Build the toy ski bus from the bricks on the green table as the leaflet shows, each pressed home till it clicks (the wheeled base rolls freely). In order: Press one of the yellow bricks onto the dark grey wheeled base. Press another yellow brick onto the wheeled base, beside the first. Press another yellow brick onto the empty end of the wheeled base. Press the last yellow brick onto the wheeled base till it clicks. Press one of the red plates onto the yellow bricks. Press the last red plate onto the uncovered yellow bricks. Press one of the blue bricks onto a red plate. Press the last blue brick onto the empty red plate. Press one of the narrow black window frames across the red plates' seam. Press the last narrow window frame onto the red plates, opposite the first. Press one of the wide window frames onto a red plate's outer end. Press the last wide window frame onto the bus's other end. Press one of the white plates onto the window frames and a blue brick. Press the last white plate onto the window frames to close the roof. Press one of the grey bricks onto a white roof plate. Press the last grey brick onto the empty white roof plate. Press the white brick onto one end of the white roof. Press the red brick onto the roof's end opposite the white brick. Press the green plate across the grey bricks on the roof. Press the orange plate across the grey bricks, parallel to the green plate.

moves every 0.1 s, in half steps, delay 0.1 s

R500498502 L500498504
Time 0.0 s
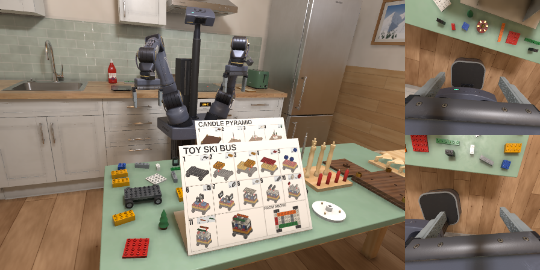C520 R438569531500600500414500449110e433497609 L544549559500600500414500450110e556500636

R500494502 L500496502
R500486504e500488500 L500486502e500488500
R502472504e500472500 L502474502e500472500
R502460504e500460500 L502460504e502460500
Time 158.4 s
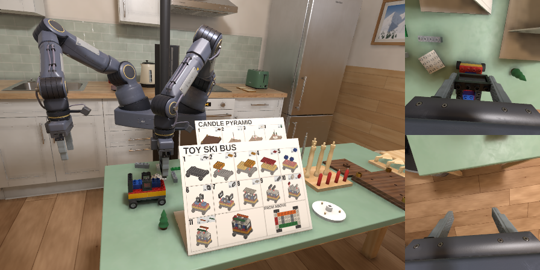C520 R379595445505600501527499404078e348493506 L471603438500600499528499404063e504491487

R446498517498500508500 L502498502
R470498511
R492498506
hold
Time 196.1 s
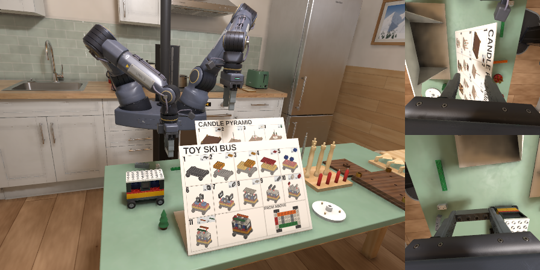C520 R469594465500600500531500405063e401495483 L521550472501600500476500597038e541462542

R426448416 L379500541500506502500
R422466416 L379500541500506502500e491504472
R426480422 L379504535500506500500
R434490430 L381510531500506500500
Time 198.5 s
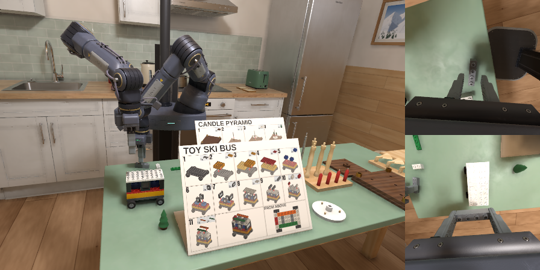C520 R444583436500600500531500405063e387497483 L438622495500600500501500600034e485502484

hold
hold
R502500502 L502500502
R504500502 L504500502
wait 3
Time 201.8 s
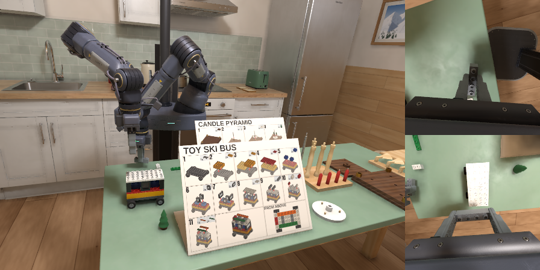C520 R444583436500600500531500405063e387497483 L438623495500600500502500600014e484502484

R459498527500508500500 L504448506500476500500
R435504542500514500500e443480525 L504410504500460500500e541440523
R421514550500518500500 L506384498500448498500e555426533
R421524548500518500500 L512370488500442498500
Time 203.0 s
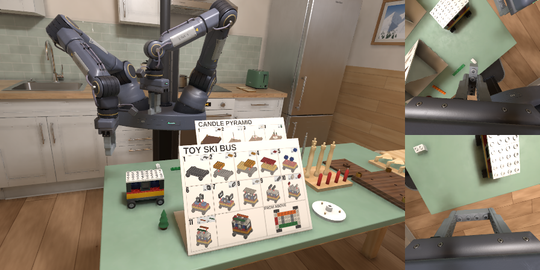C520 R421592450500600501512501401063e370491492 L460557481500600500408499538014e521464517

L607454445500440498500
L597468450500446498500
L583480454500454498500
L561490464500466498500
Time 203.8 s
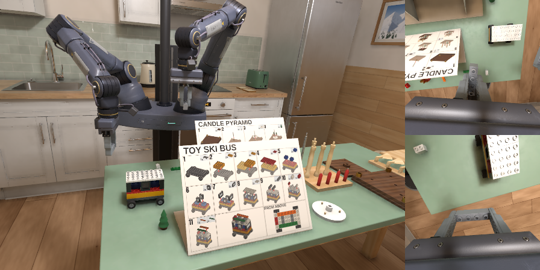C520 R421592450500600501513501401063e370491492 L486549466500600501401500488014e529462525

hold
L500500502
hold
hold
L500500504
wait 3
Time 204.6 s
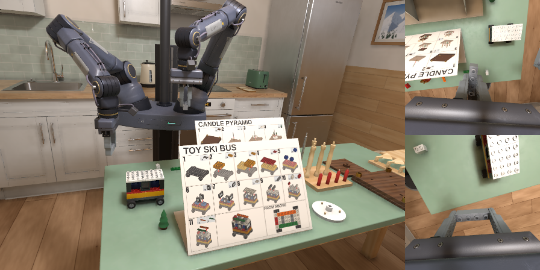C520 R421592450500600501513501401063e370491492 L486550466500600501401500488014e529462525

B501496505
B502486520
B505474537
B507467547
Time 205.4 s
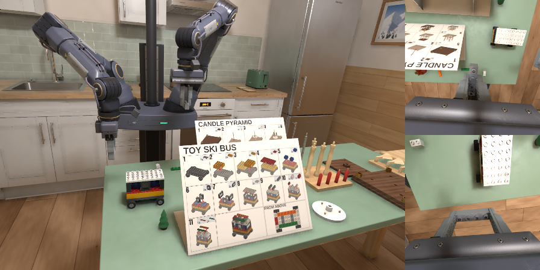C520 R425592442500600501528501404063e368491476 L486549469500600501404500472014e520462534

R506496504498500500500 L506500504
R502498502
hold
hold
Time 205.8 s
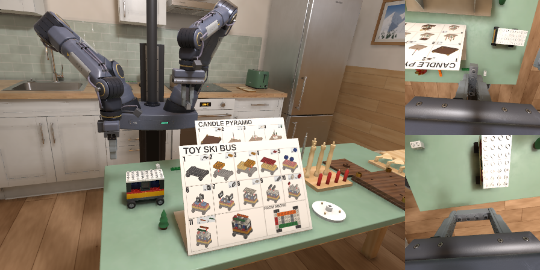C520 R426592443500600500528500404063e369491476 L487550469500600501404500472014e520462534

hold
hold
R522498493
R546500483
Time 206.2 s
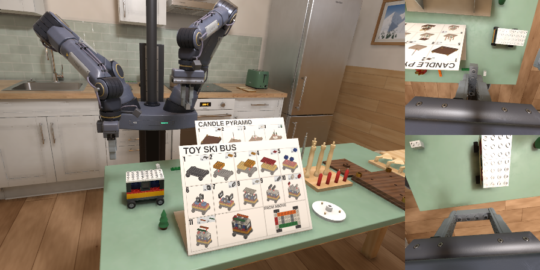C520 R427592442500600500528500404063e370492475 L487550469500600501404500472014e520462534

R571506472
R585514466
R583526468
R567536474
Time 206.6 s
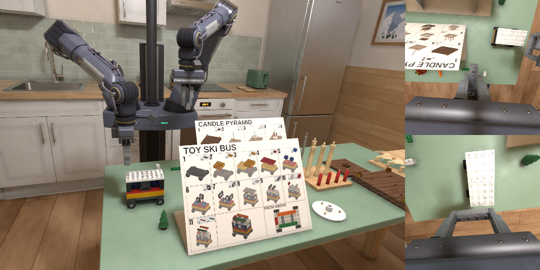C520 R444595435500600501528501404063e384500469 L487550469500600501404500472014e520462534

R538538487
R512530498
R500516502
R498504502
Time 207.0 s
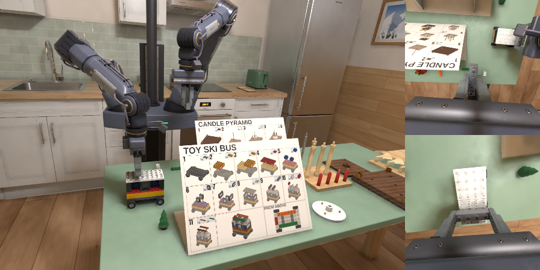C520 R449602433500600500528500404063e389505467 L487550469500600501404500473014e520462534

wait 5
R498498502
hold
hold
hold
R500502500
R502504498
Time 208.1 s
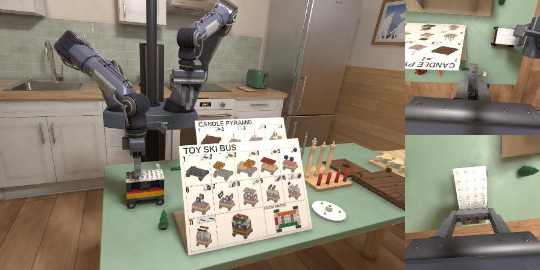C520 R449602433500600500528500404063e389505467 L487550469500600501404500472014e520462534

R502506500
R500504502
R500504502
R500506500
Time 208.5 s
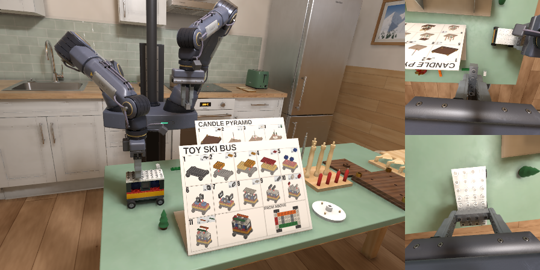C520 R449603433500600500528500404063e390506466 L487550469500600501404500472014e520462534

hold
hold
hold
R500494502
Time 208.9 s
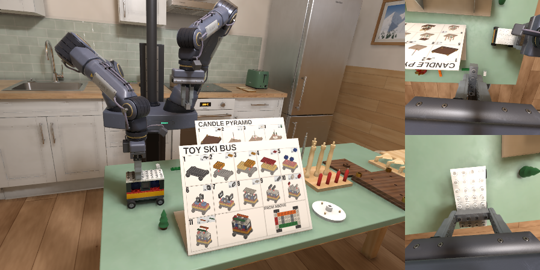C520 R449604433500600500528500404063e390506466 L487550469500600501404500472014e520462534

R500490502
R500490502500502498500
hold
R498504502
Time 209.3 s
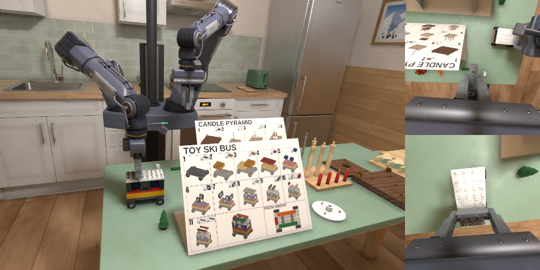C520 R449603433501600500527500404063e389505466 L487550469500600501404500472014e520462534

R498508504
hold
hold
hold
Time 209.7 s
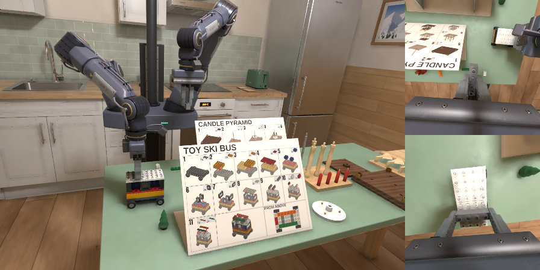C520 R449604433501600500527500404063e389506466 L487550469500600501404500472014e520462534

R500504500
R498508500e498512496
R498508502e498512496
R498510502e500510496
R498512502
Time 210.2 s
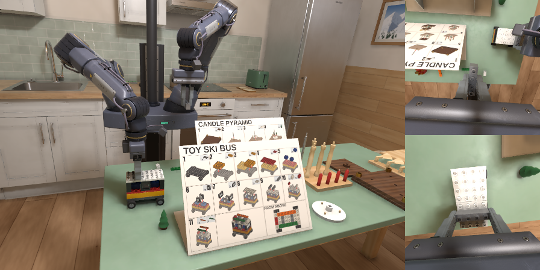C520 R449605433501600500527500404063e389507466 L487550469500600501404500472014e520462534

R498514502
hold
R498508502
R498504502
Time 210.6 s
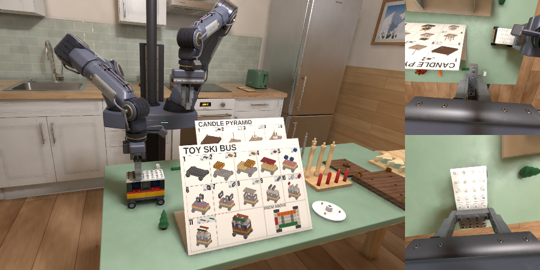C520 R449605433501600500527500404063e389508465 L487550469500600501404500472014e520462534

R498498502
R498496502
hold
R498496502
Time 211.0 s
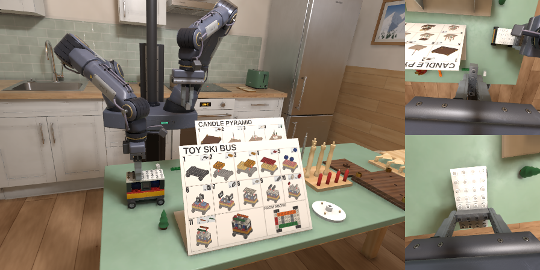C520 R449605433501600500527500404063e389507466 L487550469500600501404500472014e520462534

hold
R498496500500500500514
R500496500500500500511
R500498502
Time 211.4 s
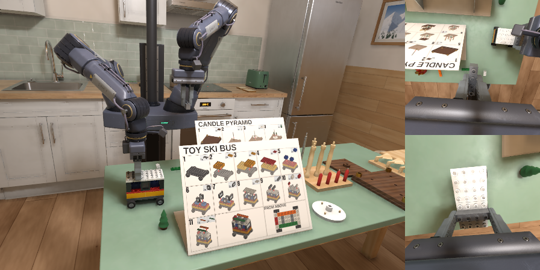C520 R449605433500600500527500404063e389507466 L487550469500600501404500472014e520462534

hold
hold
hold
hold
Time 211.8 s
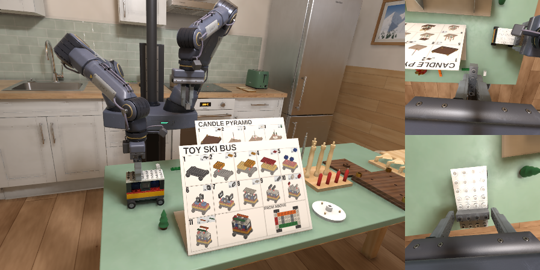C520 R449605433500600500527500404074e389507466 L487550469500600501404500472014e520462534

R500486502
R500468502
R503454522
R507452554500498500500
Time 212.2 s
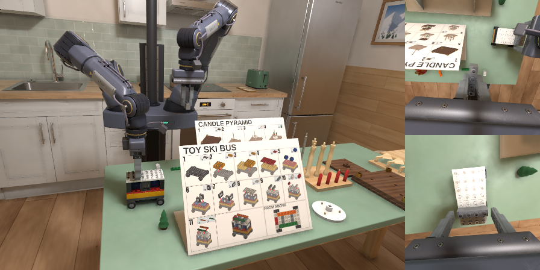C520 R449599434500600500527500404074e388503467 L487550469500600501404500472014e520462534

R512464586
R515484610500498500476e501460520
R515504622500498500500e510468518
R517518622500496502500e526478513
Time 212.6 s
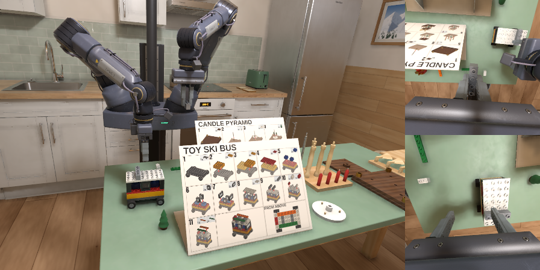C520 R452595456501600500529500404074e389493472 L487550469500600501404500472014e520462534

R515526620
R513530618
R511540610500498500500 L490498490
R511558600502496500500 L473500473
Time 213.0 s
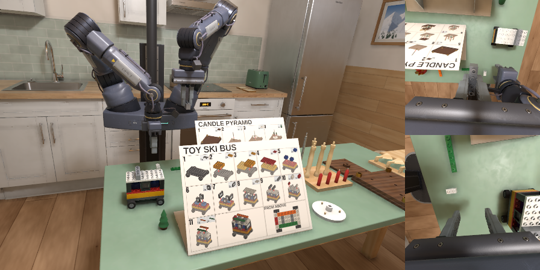C520 R455601478499600499530500405050e396490474 L487550469500600501404500472014e520463534

R508572578e566536490 L453510449
R503578548500498500500e560546486 L438520426
R499568526 L430532416
R500546512 L432544420
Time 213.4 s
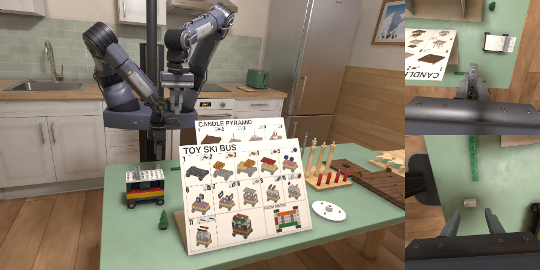C520 R456619492499600500532500405050e412499473 L475554453500600502404500472014e513470516

R500524504 L438562430
L448584439
L459604451
R500500502 L469614465498502500500
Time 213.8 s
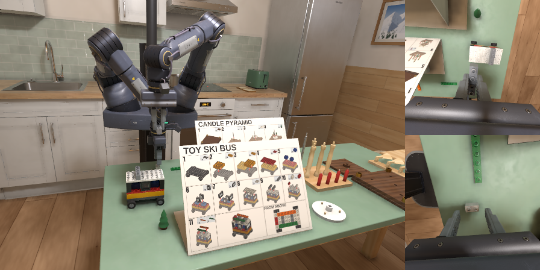C520 R457622493499600500532500405050e414501472 L464571439500600502404501472014e503482499

R500500502 L481606478e481564450
L494594488
L500576496
L500556502
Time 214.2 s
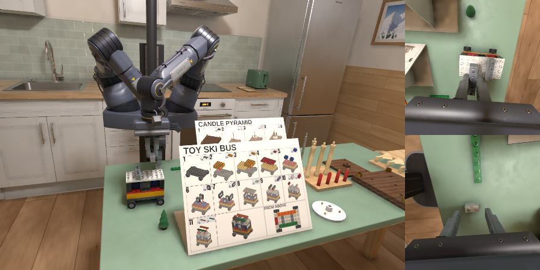C520 R457622493499600500532500405050e414501472 L461592436500600501404500473014e500494491

L498532504
hold
L500500502
hold
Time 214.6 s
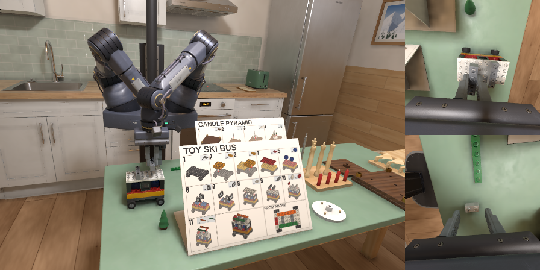C520 R457622493499600500532500405050e414501472 L461596436500600501404500473014e500496490

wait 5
L500508502502500500500
L498520502
L498526502
L500522504500498498500
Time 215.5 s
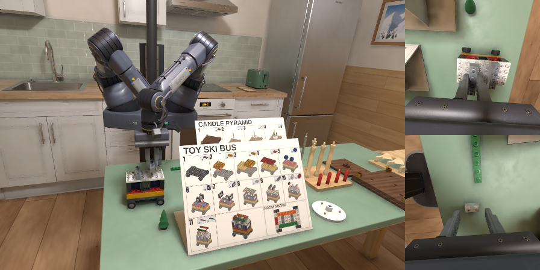C520 R457622493499600500532500405050e414501472 L461599436500600502404500473014e499498488

L500516504
L498510502500500500500
L498508502
L500506502
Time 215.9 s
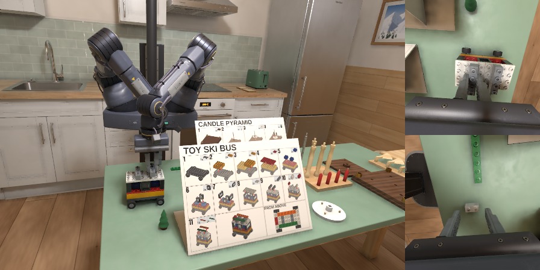C520 R457622493499600500532500405050e414501472 L461603436501600502404501473014e498500487

L500502502
hold
hold
hold
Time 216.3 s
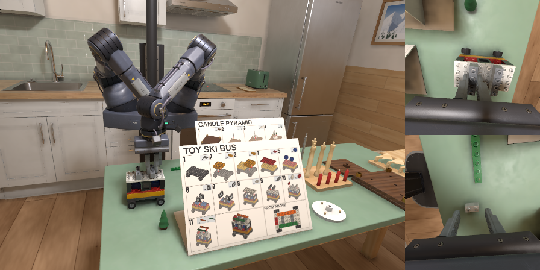C520 R457622493499600500532500405050e414501472 L461603436501600502404501473014e498500487

hold
L498500504
hold
hold
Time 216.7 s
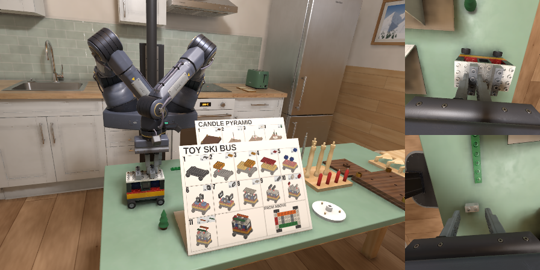C520 R457622493499600500532500405050e414501472 L461603436501600502404501473014e498500487

hold
L500504502
L500506502
L500508504
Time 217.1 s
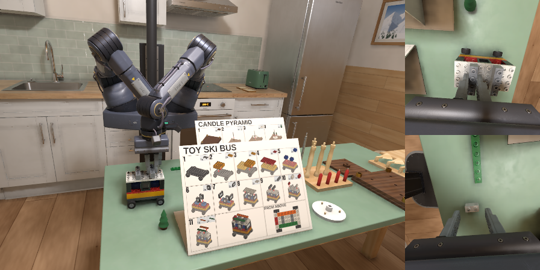C520 R457622493499600500532500405050e414501472 L461604436501600502404501473014e498500487

L500512504
L498514504
L498512504
L498512504
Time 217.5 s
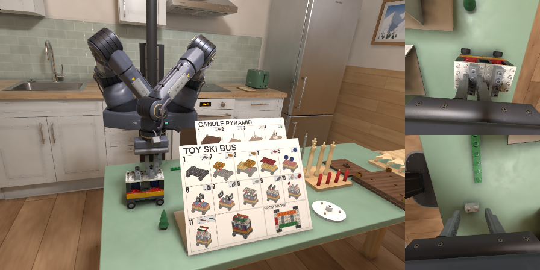C520 R457622493499600500532500405050e414501472 L460604436500600501404501473014e498500487

L500510504
L500504504
L500500504
L500498504
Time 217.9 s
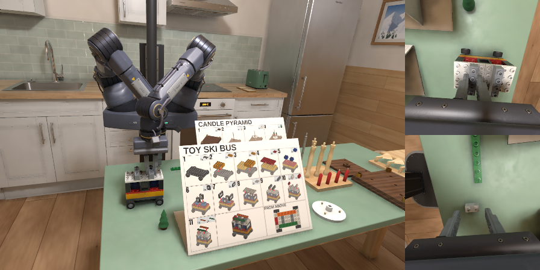C520 R457622493499600500532500405050e414501472 L460604436500600501404501473014e498500487

hold
hold
hold
hold
